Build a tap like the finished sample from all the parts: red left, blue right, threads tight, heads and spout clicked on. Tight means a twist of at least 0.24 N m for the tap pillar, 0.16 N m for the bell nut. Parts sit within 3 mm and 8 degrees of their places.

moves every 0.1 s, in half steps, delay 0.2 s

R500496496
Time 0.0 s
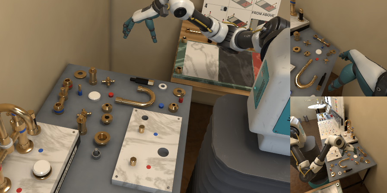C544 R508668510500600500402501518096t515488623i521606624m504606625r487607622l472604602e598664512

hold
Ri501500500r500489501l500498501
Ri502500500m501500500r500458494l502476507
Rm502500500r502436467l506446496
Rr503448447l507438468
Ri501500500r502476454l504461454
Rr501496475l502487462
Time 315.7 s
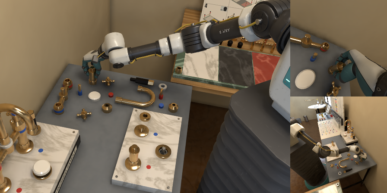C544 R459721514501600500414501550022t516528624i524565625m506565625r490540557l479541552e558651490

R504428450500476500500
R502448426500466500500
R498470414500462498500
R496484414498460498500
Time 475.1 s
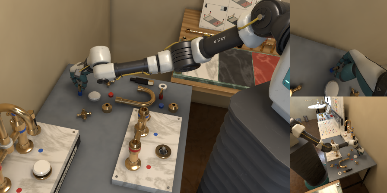C544 R448723494500600500418501557007t515531624i515563625m507544575r490540566l479539560e548659471

Rt500504500i500495500
Rt500502500i500495500
Rt501503499i501496499m500500499
Rt501508497i501493497m500500497r500500497l500500498
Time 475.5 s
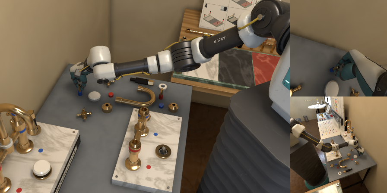C544 R448723494500600500418501557002t515534625i516558626m507544575r490540566l479539560e548659471

R502496498t501509497i501493497l501500497
Rt501511497i502491497m500500497r500500497
Rm500500497r500500497l501501497
Ri502490497m500500497r500500497
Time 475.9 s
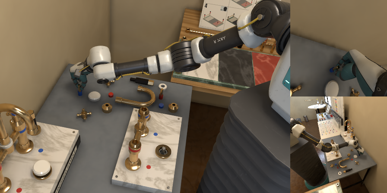C544 R448723494500600500418501557000t515535624i516557625m507544572r490540563l479539558e548659471

R502494500m500500497l500500498
R502490500i501489496m500500497r500500497l500500498
R502486500m500500497l500500498
R504482498
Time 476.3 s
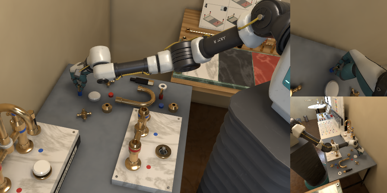C544 R448723494500600500418501557000t515536624i517557626m507544569r490540560l479540555e547659470

R504480500m500500497r500501498l500501498
R502478500
R502478500
R502478498m500501498r499501499l500501499
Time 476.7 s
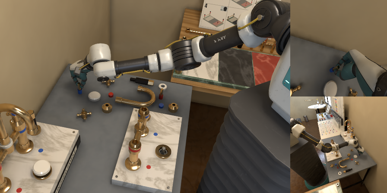C544 R448721494500600500418500557000t515536624i516557625m507544566r490540558l479540553e548659472

R502484498
R502488498
Rr500502499
hold
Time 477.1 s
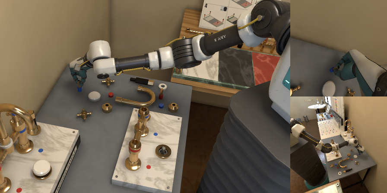C544 R448717494500600500418500557000t515536624i516557625m507545563r490542557l478542551e549658474

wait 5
R502488496
R502478490
R504462482
R506450474
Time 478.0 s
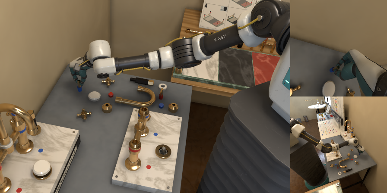C544 R448717494500600500418501557000t515536624i516557625m507545563r490543556l478542551e549658474

R508436466
R510428456
R514428448
R518432442
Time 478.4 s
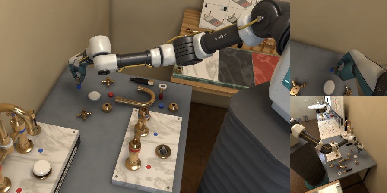C544 R448708490500600500418500557000t515536624i516557625m507545563r490543556l478542551e550657477

R522436440
R522438438
R526444436
R532450434
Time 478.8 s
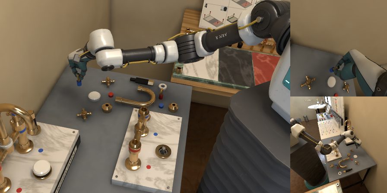C544 R451697480500600500418500557000t515536624i516557625m507545563r490543556l478542551e552656479

R542462434
R548468432
R552478432
R554482434
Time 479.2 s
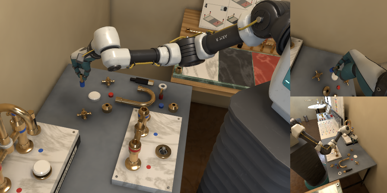C544 R457686466500600500418500558000t515536624i516557625m507545563r490543556l478542551e552659477

R560486440
R566486448
R572492456
R576494464
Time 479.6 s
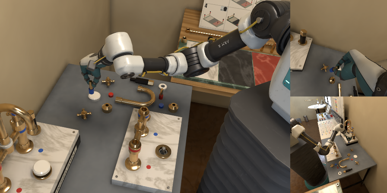C544 R468682454500600500418500558000t515536624i516557625m507545563r490543556l478542551e557665470

R578496470
R580494474
R582496478
R582500482
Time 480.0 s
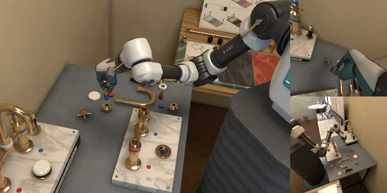C544 R482681446500600500418500557000t515536624i516557625m507545563r490543556l478542551e565671467

R586502486
R588502488
R582502490
R568502492
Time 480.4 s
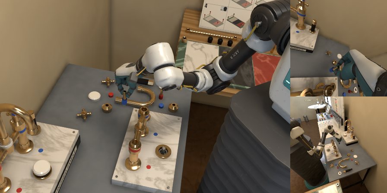C544 R499681443500600500418500557000t515536624i516557625m507545563r490543556l478542551e577676464

R548500494
R530500494
hold
R504500494
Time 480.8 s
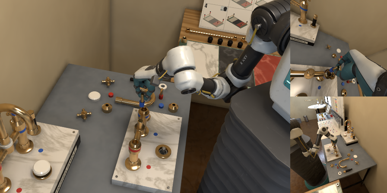C544 R513682442500600500418500557000t515536624i516557625m507545563r490543556l478542551e591680458

R500498496
hold
hold
hold
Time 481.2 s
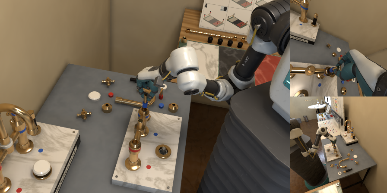C544 R514682442500600500418500557000t515536624i516557625m507545563r490543556l478542551e593680457

hold
hold
hold
R498500494
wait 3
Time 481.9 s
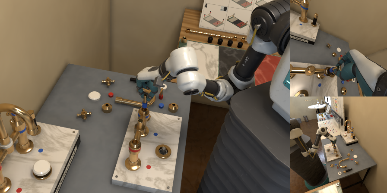C544 R514683441500600500418500557000t515536624i516557625m507545563r490543556l478542551e593680456

R500498496
R498502496
R500506494502500502500
R500508492502500504500
R502508492
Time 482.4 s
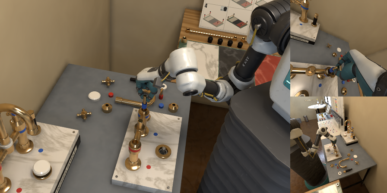C544 R514683441500600500418500557000t515536624i516557625m507545563r490543556l478542551e593680456

R502504494502500502500
hold
R500498498
hold
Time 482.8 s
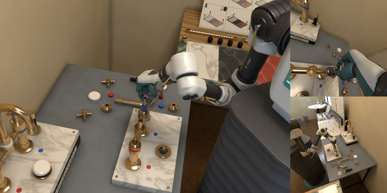C544 R514685440498600501418498557000t515536624i516557625m507545563r490543556l478542551e596681453

hold
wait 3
R500498498t502511497i501491497
R502498500
hold
